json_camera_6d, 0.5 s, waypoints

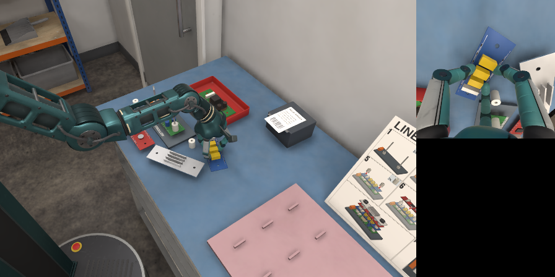R 8 35 1009, 1 67 74, -97 18 -16, 38, tips 0 -31 153, 20 12 154, -24 14 152. Base. Camera 790, -1 -67 -74
{"arm": {"position": [0.008, 0.035, 1.009], "rotation": [0.243, 0.716, -0.655, -0.970, 0.183, -0.159], "gripper": 0.038, "thumb": [0.000, -0.031, 0.153], "index": [0.020, 0.012, 0.154], "middle": [-0.024, 0.014, 0.152]}, "base": [0.000, 0.000, 0.000]}

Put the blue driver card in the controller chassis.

{"arm": {"position": [-0.009, -0.015, 0.974], "rotation": [0.277, 0.709, -0.649, -0.961, 0.209, -0.181], "gripper": 0.020, "thumb": [0.000, -0.012, 0.148], "index": [0.009, 0.005, 0.146], "middle": [-0.009, 0.005, 0.147]}, "base": [0.000, 0.000, 0.000]}
